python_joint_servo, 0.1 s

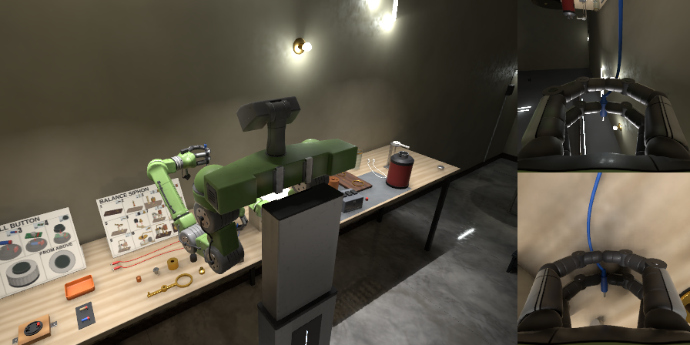R joints -6 24 16 56 141 128 89, 562 -122 -1, -12 10 -99, 61 79 0, 0, tips 18 -7 130, 18 5 130, -18 12 129, -18 -12 129. L joints 12 -9 80 69 123 -108 -97, 507 34 528, 25 -97 0, 97 25 0, 0, tips 19 6 129, 18 -3 130, -18 -10 129, -18 10 129. Torso joints 744. Base. Camera -718 546 1085, 75 -48 -45, -54 -84 -1
right.servo_j([-0.101, 0.423, 0.274, 0.982, 2.453, 2.234, 1.551])
right.gripper.move(0.000)
right.move_thumb(0.018, -0.007, 0.130)
right.move_index(0.018, 0.005, 0.130)
right.move_middle(-0.018, 0.012, 0.129)
right.move_ring(-0.018, -0.012, 0.129)
left.servo_j([0.217, -0.159, 1.388, 1.197, 2.150, -1.879, -1.689])
left.gripper.move(0.000)
left.move_thumb(0.019, 0.006, 0.129)
left.move_index(0.018, -0.003, 0.130)
left.move_middle(-0.018, -0.010, 0.129)
left.move_ring(-0.018, 0.010, 0.129)
torso.move(0.744)
base.move(0.000, 0.000, 0.000)

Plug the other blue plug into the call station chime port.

right.servo_j([-0.101, 0.417, 0.295, 0.988, 2.431, 2.272, 1.529])
right.move_thumb(0.018, 0.005, 0.121)
right.move_index(0.018, -0.015, 0.115)
right.move_middle(-0.018, -0.007, 0.117)
right.move_ring(-0.018, 0.007, 0.117)
left.servo_j([0.248, -0.193, 1.404, 1.229, 2.097, -1.903, -1.656])
left.gripper.move(0.001)
left.move_thumb(0.019, -0.006, 0.121)
left.move_index(0.018, 0.015, 0.116)
left.move_middle(-0.018, 0.007, 0.117)
left.move_ring(-0.018, -0.008, 0.117)
